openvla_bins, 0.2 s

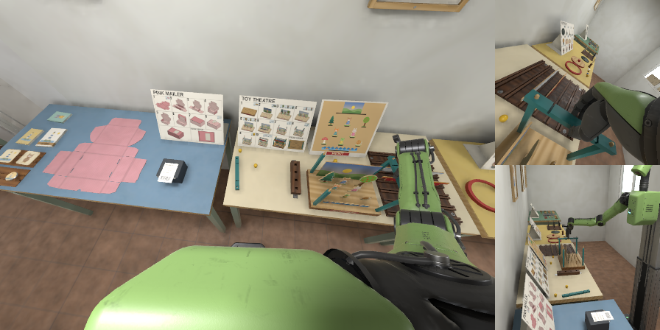R 653 49 700, 5 52 85, 99 8 -11, 19, tips 15 28 125, 24 62 126, 6 62 126, -10 43 55. Base. Camera 1654, 0 -51 -86

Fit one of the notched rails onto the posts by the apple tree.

128 128 128 128 128 128 61 128 125 128 128 131 128 128 131 128 128 128 128 128 128 128
